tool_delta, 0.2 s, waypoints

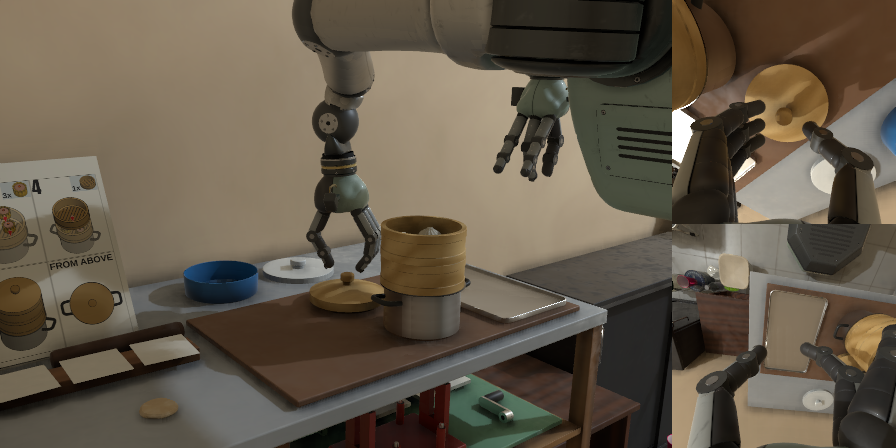R 340 186 1136, 0 100 -1, -65 0 -76, 38, tips 0 -29 145, 23 103 129, 0 27 147, -23 103 129. L 19 342 1128, 8 100 -3, -96 9 27, 43, tips 0 31 145, 23 -30 146, 0 -30 146, -23 -30 147. Base. Camera 432, 0 24 97, 100 -1 0

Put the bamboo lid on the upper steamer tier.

R500500500500500500501t500500500i500500500m500500500r500499500 L500502509500500500501t500500500i500499500m500500500r500500500 B500500500
